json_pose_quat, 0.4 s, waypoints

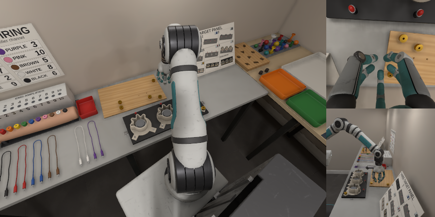R 602 -331 89, 1 2 -100, 89 45 1, 33, tips 0 -25 147, 23 -7 146, 15 20 147, -15 20 147, -23 -7 147. Base. Head -37 54. Camera 2 141 816, 47 -36 -81, -60 -80 0
{"arm": {"position": [0.602, -0.331, 0.089], "rotation": [0.001, -0.522, -0.853, -0.009], "gripper": 0.033, "thumb": [0.000, -0.025, 0.147], "index": [0.023, -0.007, 0.146], "middle": [0.015, 0.020, 0.147], "ring": [-0.015, 0.020, 0.147], "little": [-0.023, -0.007, 0.147]}, "base": [0.000, 0.000, 0.000], "head": [-0.643, 0.935]}

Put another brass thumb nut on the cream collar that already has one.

{"arm": {"position": [0.707, -0.305, 0.077], "rotation": [0.001, -0.538, -0.843, 0.001], "index": [0.024, -0.007, 0.146]}, "head": [-0.640, 0.933]}
